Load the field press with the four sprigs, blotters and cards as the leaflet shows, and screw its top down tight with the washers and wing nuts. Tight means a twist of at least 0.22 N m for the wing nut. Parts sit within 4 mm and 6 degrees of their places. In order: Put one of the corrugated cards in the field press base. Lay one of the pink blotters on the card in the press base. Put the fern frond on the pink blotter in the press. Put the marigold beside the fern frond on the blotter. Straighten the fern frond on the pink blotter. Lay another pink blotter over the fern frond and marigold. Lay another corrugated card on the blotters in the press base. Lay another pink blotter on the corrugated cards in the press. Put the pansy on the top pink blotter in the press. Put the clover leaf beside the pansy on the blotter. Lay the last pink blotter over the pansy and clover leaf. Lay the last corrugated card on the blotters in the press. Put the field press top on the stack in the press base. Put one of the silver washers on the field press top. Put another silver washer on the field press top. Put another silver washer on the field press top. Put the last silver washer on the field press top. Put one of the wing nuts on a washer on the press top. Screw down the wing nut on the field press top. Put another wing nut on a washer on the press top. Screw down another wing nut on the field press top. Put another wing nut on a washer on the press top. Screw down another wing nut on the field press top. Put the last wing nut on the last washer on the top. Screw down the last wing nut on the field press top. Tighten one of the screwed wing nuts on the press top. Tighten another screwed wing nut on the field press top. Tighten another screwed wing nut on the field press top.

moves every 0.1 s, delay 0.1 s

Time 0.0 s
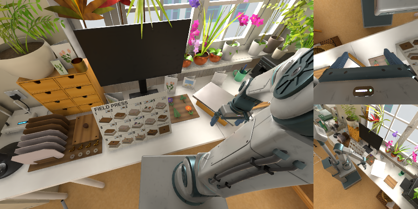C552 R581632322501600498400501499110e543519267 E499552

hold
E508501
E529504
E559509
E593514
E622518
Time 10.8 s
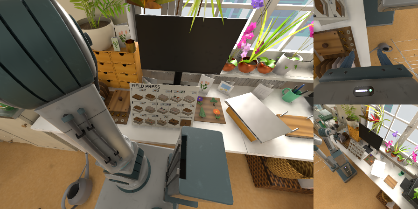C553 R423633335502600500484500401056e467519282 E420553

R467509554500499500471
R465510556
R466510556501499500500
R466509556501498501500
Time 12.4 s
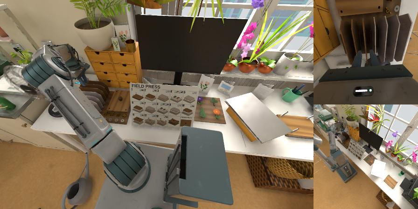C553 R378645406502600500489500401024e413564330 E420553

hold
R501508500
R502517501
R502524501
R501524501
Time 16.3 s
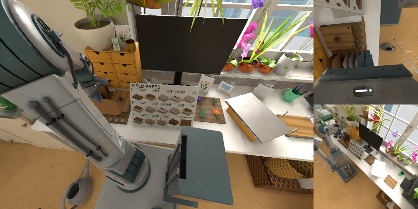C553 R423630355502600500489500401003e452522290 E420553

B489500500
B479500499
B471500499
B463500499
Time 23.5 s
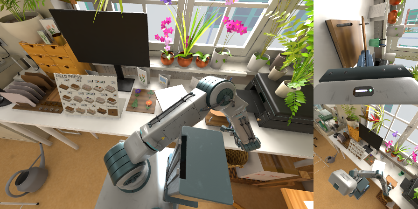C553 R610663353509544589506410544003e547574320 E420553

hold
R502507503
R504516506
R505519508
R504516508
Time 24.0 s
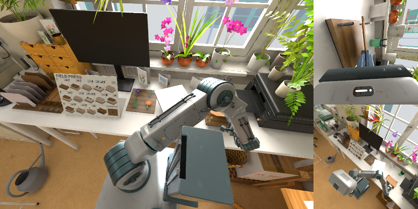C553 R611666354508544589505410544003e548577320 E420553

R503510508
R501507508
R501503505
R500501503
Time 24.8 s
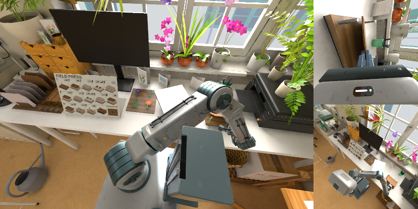C553 R612671358509544589506410544003e550582322 E420553

hold
hold
R501500499500500500535
hold
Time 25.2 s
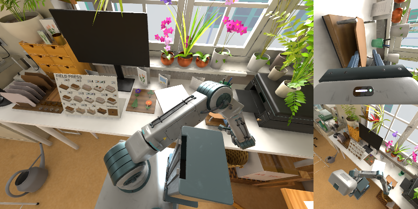C553 R612671358509544589506410544054e549582322 E420553

hold
hold
R500500499500500500535
hold
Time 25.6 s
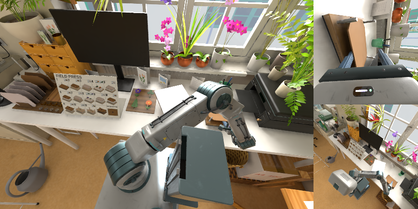C553 R612671358509544589506410544089e550582321 E420553

hold
hold
R499501497
R498502492
R497501487498500500500
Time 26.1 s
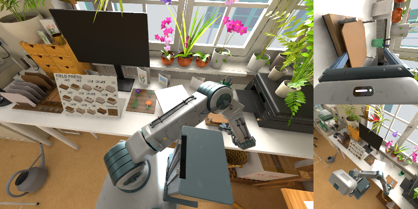C553 R612671358509544589506410544110e550582321 E420553

R497497483495500501500
R498489485488500501500e487482508
R499477492480500502500e475472518
R499472497473500503500
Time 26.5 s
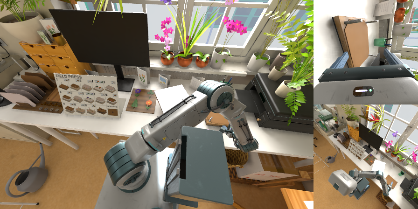C553 R611670352508551586506414550110e548578322 E420553

R500471497471500504500
R500474498474500503500
R500480499481500502500
R500488500488500501500
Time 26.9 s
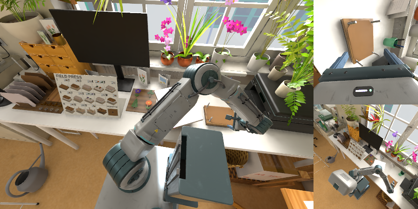C553 R611659351505579561510439578110e535567330 E420553

hold
hold
R500500500
hold
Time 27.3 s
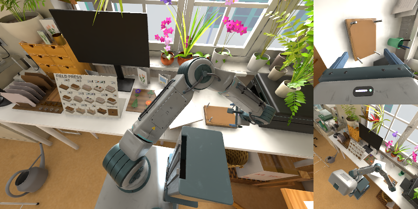C553 R611656351505585552510447584110e532566333 E420553

hold
R487500501499495497460
R473500503497489494460
R455498505495483490460
R443496505493478488460e456472511
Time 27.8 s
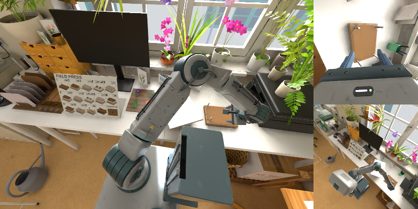C553 R604656351504586551499449586056e528563334 E420553

R434495505493474487471e449469508
R431495506492472486500e447468503
R431495505492471487500e447468497
R430496506492471487500
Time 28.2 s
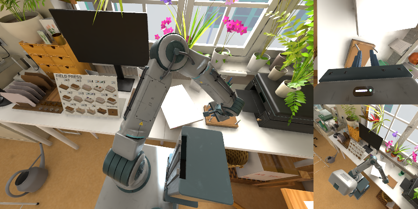C553 R577654353504590543458462583024e509550336 E420553

R431496507492471488500
R431494508492470489500
R431494508492470490500
R431496507493470490500
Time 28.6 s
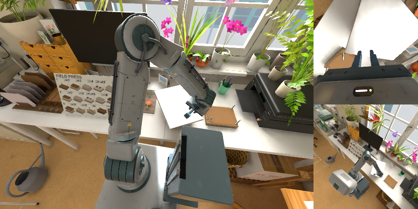C553 R549652355504594535422481560024e487538331 E420553

R432496505493470490500e459479470
R432496504493470491500
R431495505493469492500
R432494505493469492500
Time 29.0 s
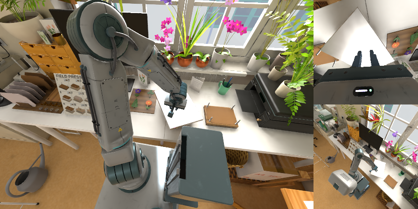C553 R521650357504596527403497522024e470529318 E420553

R432493506493469493500
R431494506493470494500e469495474
R431495506494469494500e469498478
R432495505494469495500
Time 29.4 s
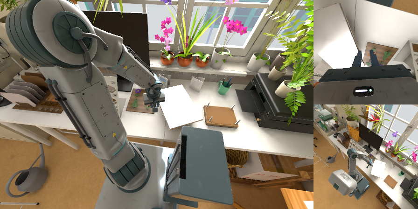C553 R493648359504598519403508478024e458524304 E420553

R432494505494469496500
R432493506493469496500
R431494507493468496500
R431495507494468497500e475507494
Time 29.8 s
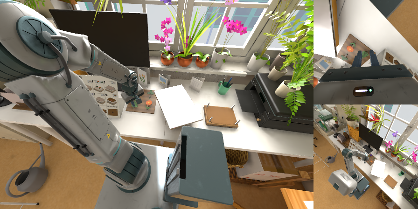C553 R466645362504599512423510437024e447525297 E420553

R431496506494468499500e477508497
R431496505494469499500e478509500
R433496505494470500500e480509502
R437496505495472500500e481510504
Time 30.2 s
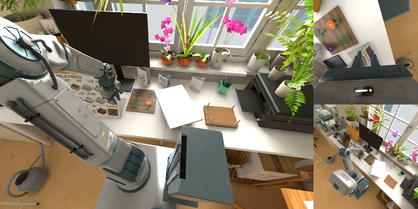C553 R438643365504600505459506409024e437528295 E420553

R452497504496478501500e485508505
R469499503497485501500
R485499502499493501500
R495500501500498501500
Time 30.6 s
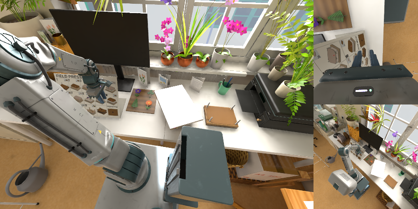C553 R420642366503600500486500401024e430531297 E420553

hold
hold
hold
hold
B502500499
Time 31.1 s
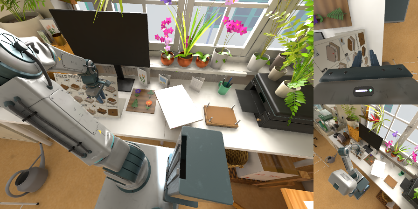C553 R420642366502600500487500401024e430532297 E420553

R500500500 B509500499
R499500500 B520500499
B531500499
B540500499
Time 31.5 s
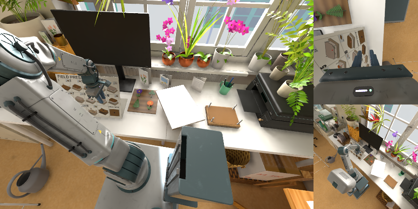C553 R420642366502600500487500401024e429532297 E420553

B549500499
B556500498
B563500498
B567500497
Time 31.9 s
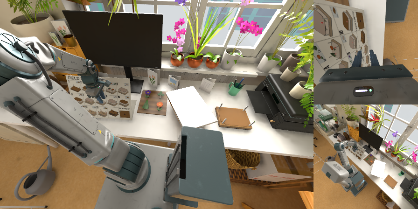C553 R420642366502600500487500401024e433532297 E420553

B570500497
B572500497
B572500497
B570500497
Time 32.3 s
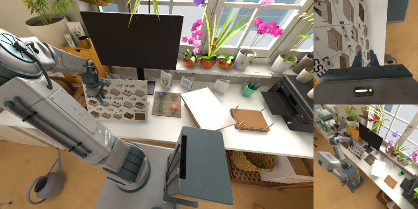C553 R420642366502600500487500401024e433532297 E420553

B565500498
B560500498
B554500498
B547500498
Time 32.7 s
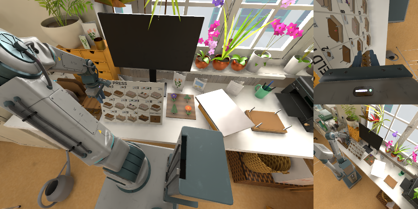C553 R420642366502600500487500401024e433532297 E420553

B538500499
B527500499
B517500500
hold
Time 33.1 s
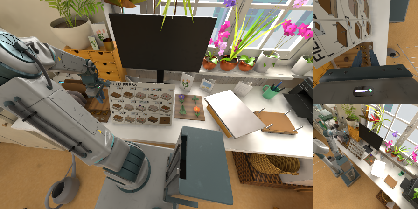C553 R420642366502600500487500401024e431532297 E420553

hold
hold
hold
hold
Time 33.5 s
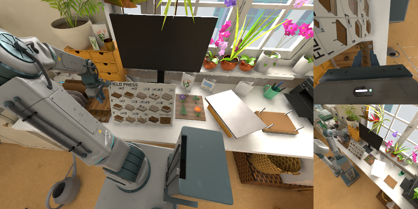C553 R420642366502600500487500401024e429532297 E420553

hold
R498500500
R488501502
R474502505
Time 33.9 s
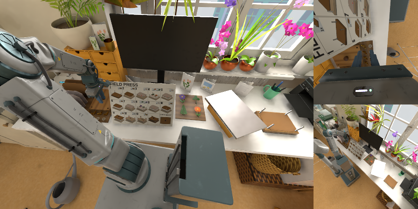C553 R418642367502600500487500401024e429532298 E420553

R457502507
R445503507500499500500
R438504507e468523503
R437504508e467526504
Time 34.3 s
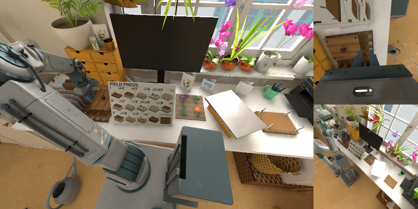C553 R400643369502600500487500401024e422537298 E420553

R437504509e468528505
R436504509
R435504509500499501500
R435503509
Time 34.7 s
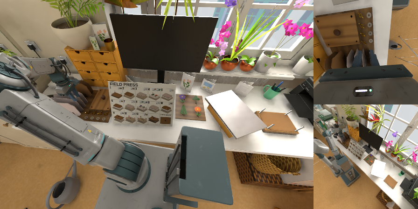C553 R374645373502600500488500401024e408548301 E420553

R437502508
R441502508
R454502506
R470501505e488526510
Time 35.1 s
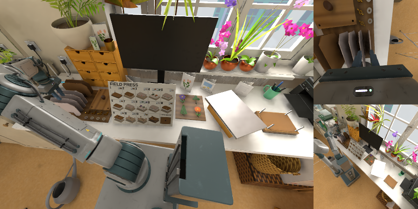C553 R349646376502600500488500401024e398563307 E420553

R485500503e494514504
R495500501500499500500
hold
hold
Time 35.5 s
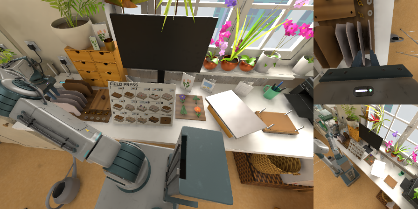C553 R343646376502600500489500401024e395571310 E420553

hold
R497500491501499501500
R495500483501498501500
R496499485500498500500
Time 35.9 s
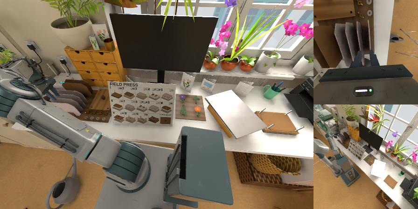C553 R342646374501600500490501401024e395570308 E420553

hold
hold
hold
hold
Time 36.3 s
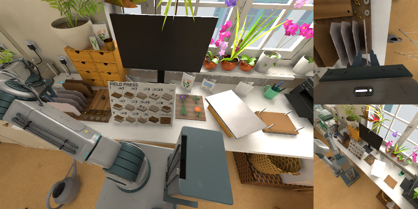C553 R342646372502600500491500400024e395568306 E420553

R500508500
R500516501
R500521501
R500521501
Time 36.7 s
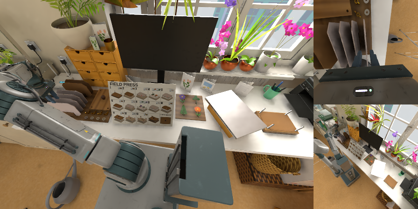C553 R342650372502600500491500400024e394570307 E420553

R500520500
R499517500
R500510500
hold
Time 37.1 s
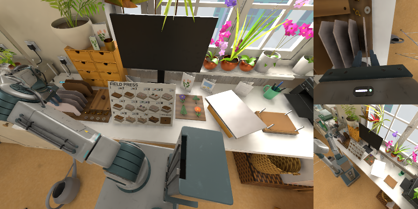C553 R341658372502600500491500400024e393573308 E420553

hold
hold
R500500499500501500476
hold
R500499500
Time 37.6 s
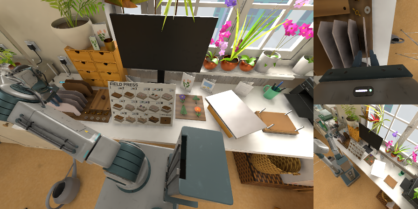C553 R341658372502600500491500400009e393573307 E420553

hold
hold
hold
hold
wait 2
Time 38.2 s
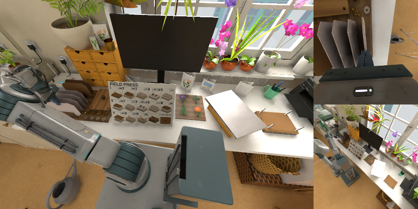C553 R341658372502600500490500400003e393573308 E420553

hold
R500486501
R502470500
R512454498e511473489
R524448494e517462482
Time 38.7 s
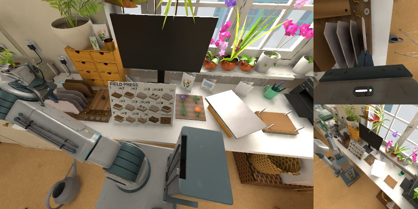C553 R342650372502600500490500400003e394571307 E420553

R540453488e524453476
R553464484e530451474
R562477486
R566486489
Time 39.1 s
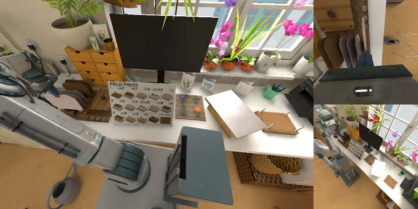C553 R360633367501600501490501400003e403552298 E420553

R568493491
R569496491
R569498491e537472489
R570499492e537476491
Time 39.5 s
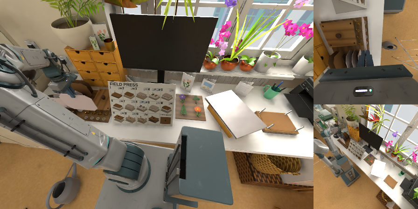C553 R388630363501600500490500400003e419537292 E420553

R569499492e538478493
R565498493
R552498494
R536499496
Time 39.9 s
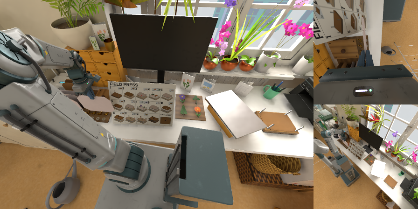C553 R415629360501600500490500400003e435527289 E420553

R519500498
hold
hold
hold
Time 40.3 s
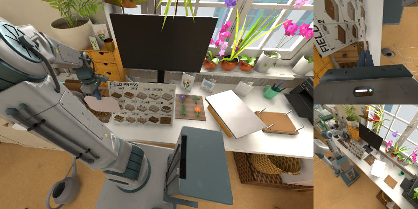C553 R422629359502600500490500400003e442524289 E420553

hold
hold
B496500500
B488500500
R501499500 B478500500
